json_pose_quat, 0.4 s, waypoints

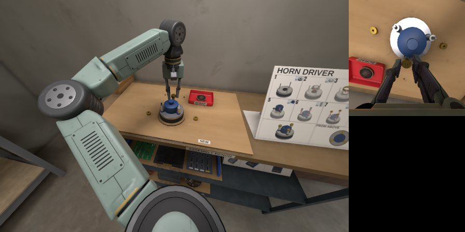R 714 15 115, 0 0 -100, -6 100 0, 27. Base. Camera 238 1 437, 71 1 -70, 2 -100 0
{"arm": {"position": [0.714, 0.015, 0.115], "rotation": [0.002, -0.031, 1.000, -0.002], "gripper": 0.027}, "base": [0.000, 0.000, 0.000]}

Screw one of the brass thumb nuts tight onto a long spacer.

{"arm": {"position": [0.714, 0.014, 0.116], "rotation": [0.002, -0.453, 0.892, -0.001]}, "base": [0.000, 0.001, 0.000]}
